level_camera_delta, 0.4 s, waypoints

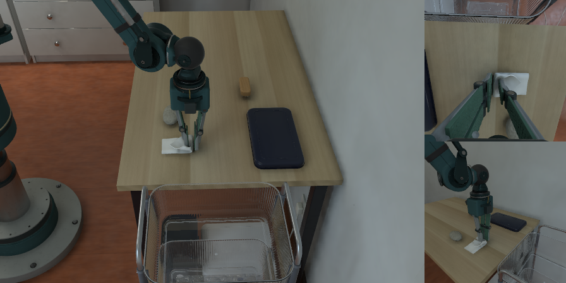R -58 905 978, 0 100 0, -100 0 -5, 17. Camera 940, 0 68 73, 100 -1 0

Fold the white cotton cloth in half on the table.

R500492500500500500501
